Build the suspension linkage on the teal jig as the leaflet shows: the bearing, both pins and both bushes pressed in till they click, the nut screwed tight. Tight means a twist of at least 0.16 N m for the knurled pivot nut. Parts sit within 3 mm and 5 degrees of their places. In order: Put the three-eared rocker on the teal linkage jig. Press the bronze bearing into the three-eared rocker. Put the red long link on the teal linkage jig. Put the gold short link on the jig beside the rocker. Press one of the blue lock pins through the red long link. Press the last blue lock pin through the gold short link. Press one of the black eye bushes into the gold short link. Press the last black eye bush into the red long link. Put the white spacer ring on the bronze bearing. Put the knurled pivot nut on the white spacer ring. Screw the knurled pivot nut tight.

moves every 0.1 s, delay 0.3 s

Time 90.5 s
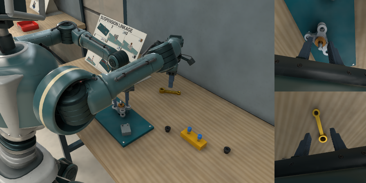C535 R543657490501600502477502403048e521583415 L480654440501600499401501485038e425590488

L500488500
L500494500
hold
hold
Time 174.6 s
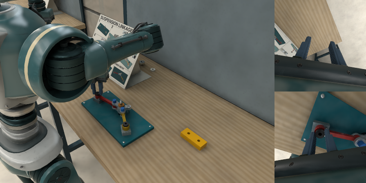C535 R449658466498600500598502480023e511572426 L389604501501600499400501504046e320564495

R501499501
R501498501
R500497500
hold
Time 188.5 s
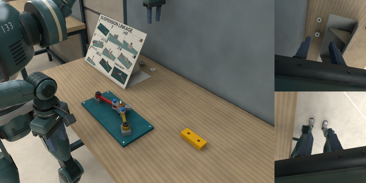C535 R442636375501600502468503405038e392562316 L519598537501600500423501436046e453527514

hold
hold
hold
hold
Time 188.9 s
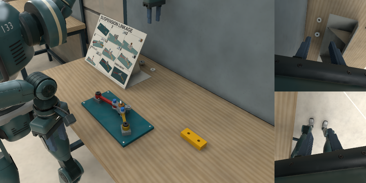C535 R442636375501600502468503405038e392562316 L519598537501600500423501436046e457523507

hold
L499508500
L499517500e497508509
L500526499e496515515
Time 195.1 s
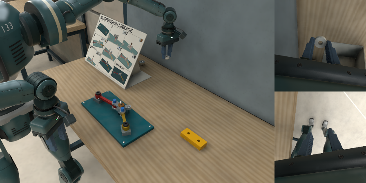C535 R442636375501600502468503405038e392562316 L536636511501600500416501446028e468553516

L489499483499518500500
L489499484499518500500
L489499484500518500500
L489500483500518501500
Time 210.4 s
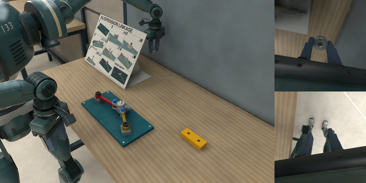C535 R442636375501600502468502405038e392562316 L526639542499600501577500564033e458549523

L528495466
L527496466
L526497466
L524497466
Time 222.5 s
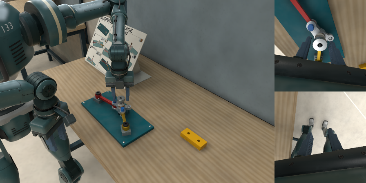C535 R442636375501600503468503405038e392562316 L487649446499600501597501524045e475568513

L500500500500448500500
L500500500500448500500
L500500500500448500500
L500500500500448500500
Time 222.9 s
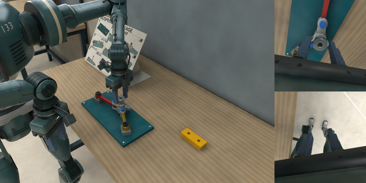C535 R442636375501600503468503405038e392562316 L483649447499600500550501586045e475568513

L500500500500448500500
L500500500500448500500
L500500500500448500500
L500500499500448500500
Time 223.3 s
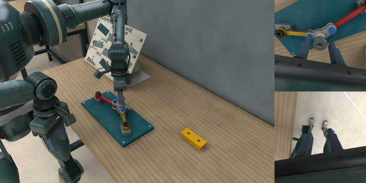C535 R442636375501600503468503405038e392562316 L480649446499600499473500596045e475568513

L500500499500448499500
L500500500500452499500
L500500501500470500500
hold
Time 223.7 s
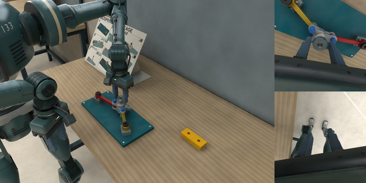C535 R442636375501600503468503405038e392562316 L479649442500600499412501547045e475569513

hold
L500500500500500500500
L500500500500500500460
L500500500500500500460
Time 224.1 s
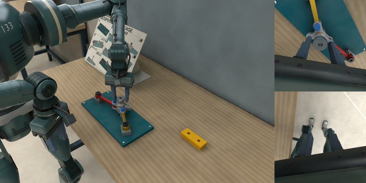C535 R442636375501600503468503405038e392562316 L479649441500600499403501523045e475568513

L500500500500500500460
hold
hold
hold
hold
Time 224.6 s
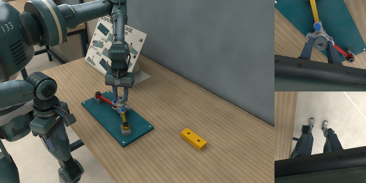C535 R442636375501600503468503405038e392562316 L479649441501600499403501522033e475568513

hold
L500501500
L500502500500504500500
L500502500500523500500
L500502500500543500500
L500502500500552500500
L500502500500553500500
L500502500500554500500
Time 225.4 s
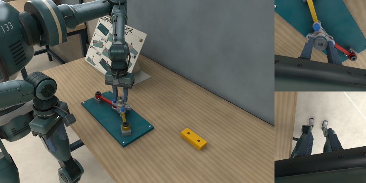C535 R442636375501600502468503405038e392562316 L479649443500600499411501545033e475568513

L500502500500554501500
L499502500500554501500
L499502500500554500500
L499502500500554500500
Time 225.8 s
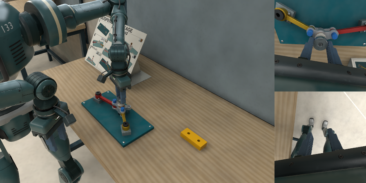C535 R442636375501600503468503405038e392562316 L480649446500600499471501596033e475568513

L499502500500553500500
L499502500500554501500
L499502500500554501500
L499502500500554500500
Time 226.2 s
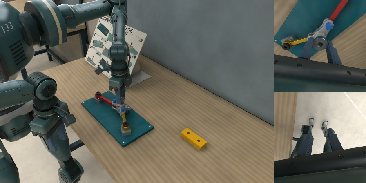C535 R442636375501600503468503405038e392562316 L484649447499600500550501587033e475568513

L499502501500554500500
L499502501500553500500
L500502501501554500500
L500502501501554500500
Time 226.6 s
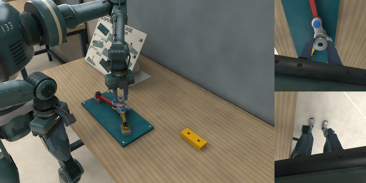C535 R442636375501600503468503405038e392562316 L487649445499600501597501523033e475568513

L499502501500554500500
L499502501500554500500
L499502501500554500500
L499502501500554500500
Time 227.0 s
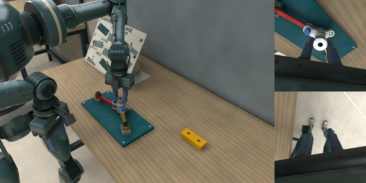C535 R442636375501600503468503405038e392562316 L488649442500600501583501445033e475568513

L499502501500554500500
L500502500500554500500
L500502500501554500500
L500502500500554500500
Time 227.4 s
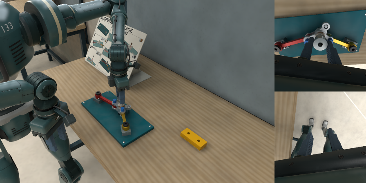C535 R442636375501600503468503405038e392562316 L486649439501600501517501401033e475568513

L500502500500554500500
L500502500500554500500e500504502
L500502500500550500500
L500502500500531500500
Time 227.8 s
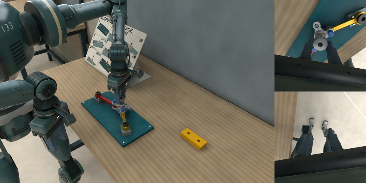C535 R442636375501600502468503405038e392562316 L482649438501600500439501421033e475568513

L500502500500511500500
hold
hold
L499502500500500500514
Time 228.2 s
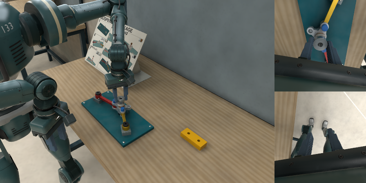C535 R442636375501600502468503405038e392562315 L480649439501600499406501467033e475568513

L499502500500500500511
L500501500
hold
L501500500500488500500
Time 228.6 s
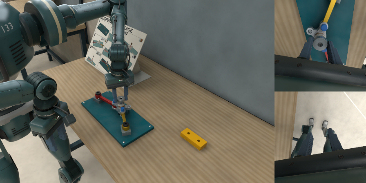C535 R442636375501600502468503405038e392562315 L480650439501600499406501467044e475569513

L500500500500466500500
L500500500500451500500
L500499500500448500500
L500499500500447500500
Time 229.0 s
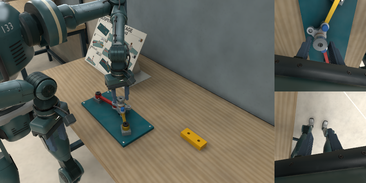C535 R442636375501600503468503405038e392562315 L481650438501600500416501445044e475569513

L500500500500446500500
L500500500500446500500
L500500500500447500500
L500500500500447500500
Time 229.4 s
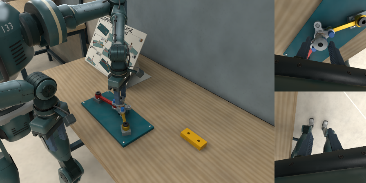C535 R442636375501600503468503405038e392562315 L484649438501600500473501404044e475568513

L500500500500447500500
L500500500500447500500
L500500500500447500500
L500500500500447500500
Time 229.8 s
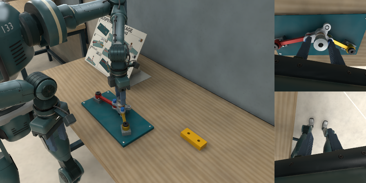C535 R442636375501600503468503405038e392562315 L487649441500600501560501420044e475568513

L500500499500446500500
L500501499500446500500
L501501500500447500500
L501500501500447500500
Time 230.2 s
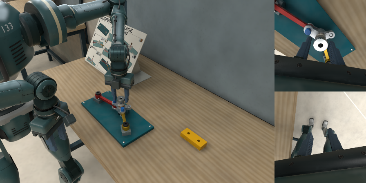C535 R442636375501600503468503405038e392562315 L487649444500600501599501490044e475569513

L500500501500446500500
L500500500500447500500
L500500500500447500500
L500500500500446500500
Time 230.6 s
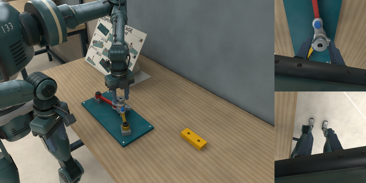C535 R442636375501600503468503405038e392562315 L485650447499600501575500566044e475569513

L500500500500447500500
L500500500499447500500
L500500500499446500500
L499500500500446500500
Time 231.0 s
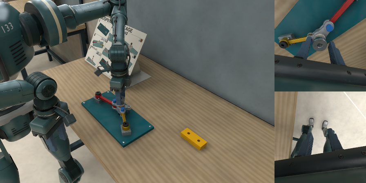C535 R442636375501600503468503405038e392562315 L481650447499600500503500600044e475569513

L500500499500447500500
L500500499500447500500
L500500500500447500500
L500500501500459500500
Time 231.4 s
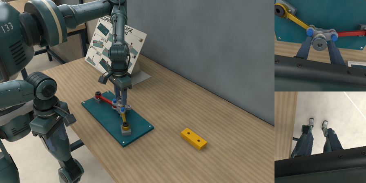C535 R442636375501600503468503405038e392562315 L479650444500600499428501570044e475569513

L500500501500481500500
L500500500500495500500
hold
hold
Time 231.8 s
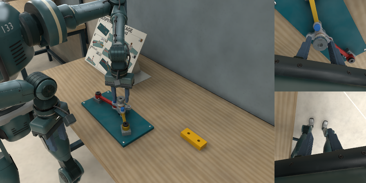C535 R442636375501600503468503405038e392562315 L479650441501600499402501520044e475569513

L500500500500501500460
L500500500500500500460
L500500500500500500460
L500500500500500500466
L499500500
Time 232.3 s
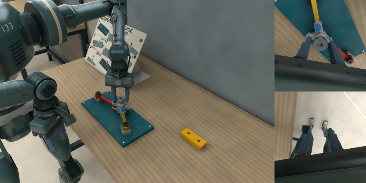C535 R442636375501600503468503405038e392562315 L479650441501600499402501519038e475569513

hold
L499500500500504500500
L499500500500523500500
L499500500500543500500
L499500500500552500500
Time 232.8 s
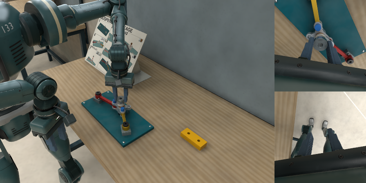C535 R442636375501600503468503405038e392562315 L479650441501600499402501520032e475569513

L499501500500554500500
L499500500500555500500
L499500500500555500500
L499500500500554500500
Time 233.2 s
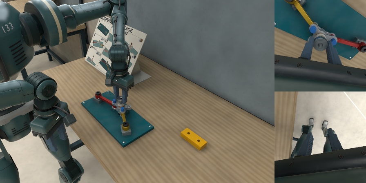C535 R442636375501600503468503405038e392562315 L479650444500600499433501574032e475569513

L499500501500554500500
L499500501500554500500
L499500501500554500500
L499500501500554500500
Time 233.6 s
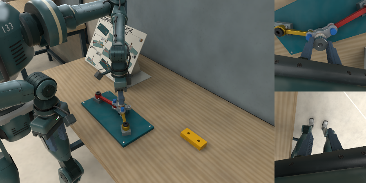C535 R442636375501600503468503405038e392562315 L481650446499600499499501600032e475569513

L499500501500553500500
L499499501500553500500
L499499501500554500500
L499499501500554500500
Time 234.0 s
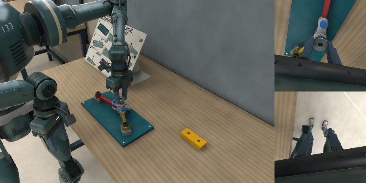C535 R442636375501600503468503405038e392562315 L485650446499600500579501561032e475569513

L499499501500554500500
L500499501500554500500
L500499501500554500500
L500499501500554500500
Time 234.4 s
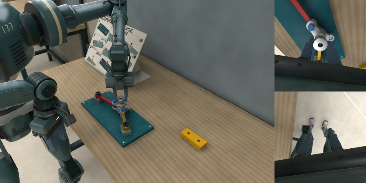C535 R442636375501600503468503405038e392562315 L488650444499600501600501494032e475569513

L500500501500554500500
L500500501500554500500
L500500501500554500500
L500500501500554500500
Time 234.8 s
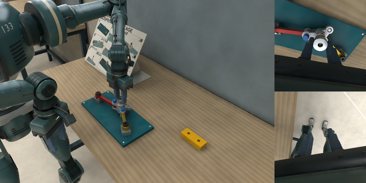C535 R442636375501600503468503405038e392562316 L487650440500600501555501416032e475569513

L500500501500553500500
L500499501500553500500
L500499501500553500500
L500499500500554500500
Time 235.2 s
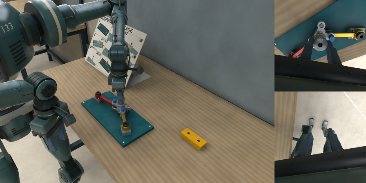C535 R442636375501600503468503405038e392562315 L484650438501600501475501403032e475568513

L500500500500550500500
L500500500500530500500
L500499500500510500500
hold
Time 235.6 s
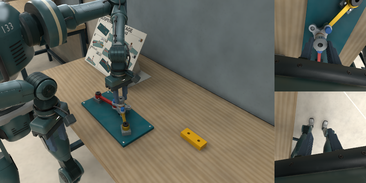C535 R442636375501600503468503405038e392562316 L481650439501600500413501451032e475568513

hold
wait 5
L500498500500500500515
L500498500500500500511
hold
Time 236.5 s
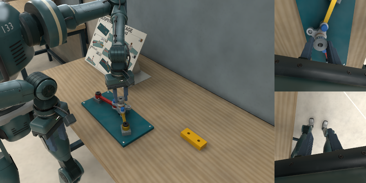C535 R442636375501600503468503405038e392562315 L480650439501600499406501467032e475568513

hold
L500501500500488500500
L500501500500466500500
L500500500500451500500
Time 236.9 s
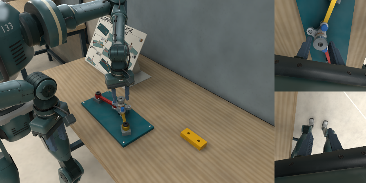C535 R442636375501600502468503405038e392562316 L480649439501600499406501467043e475568513

L500500500500447500500
L500500500500447500500
L500500500500447500500
L499500500500446500500
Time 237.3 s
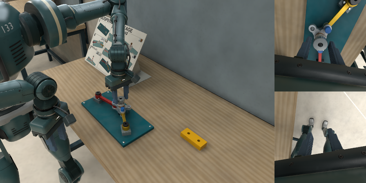C535 R442636375501600503468503405038e392562315 L483650438501600500436501423043e475568513

L499500500500447500500
L500500500500447500500
L500500500500446500500
L500500500500446500500
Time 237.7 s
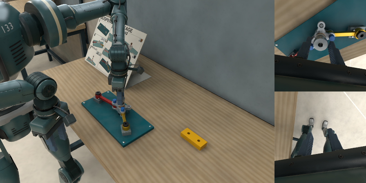C535 R442636375501600503468503405038e392562315 L486650439501600501503501400043e475568513

L500499500500447500500
L500500500500447500500
L500500500500447500500
L500500500500446500500
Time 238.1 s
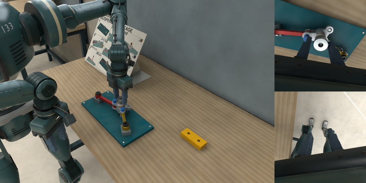C535 R442636375501600503468503405038e392562315 L488650442500600501582501443043e475568513

L500500500500447500500
L500500500500447500500
L500500500500446500500
L500500500500447500500
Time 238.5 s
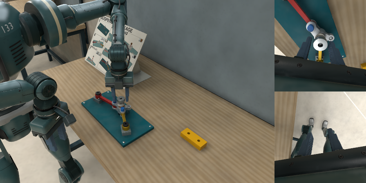C535 R442636375501600503468503405038e392562315 L487650446499600501598501521043e475568513

L500501500500447500500
L500501500500446500500
L500500500500446500500
L500499500500447500500
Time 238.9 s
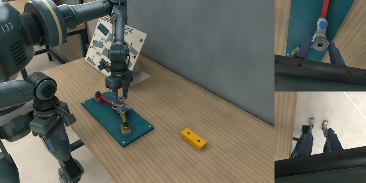C535 R442636375501600503468503405038e392562315 L484649447499600500560500580043e475568513

L500500500499447500500
L501500500499446500500
L500500500500447500500
L500500499500447500500
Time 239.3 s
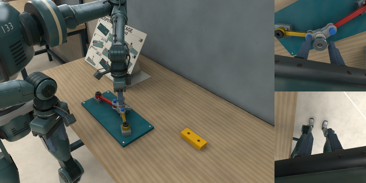C535 R442636375501600503468503405038e392562315 L480650446499600499472500596043e475568513

L500500500500447500500
L500500500500459500500
L500500500500481500500
L500500500500495500500
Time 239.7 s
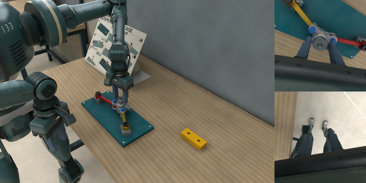C535 R442636375501600503468503405038e392562315 L479650443500600499416501554043e475569513

hold
hold
L500500500500500500460
L500500500500500500460
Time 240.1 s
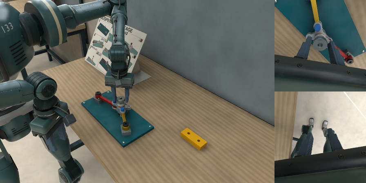C535 R442636375501600503468503405038e392562315 L479650441501600499402501519043e475569513

L500500500500500500463
hold
hold
hold
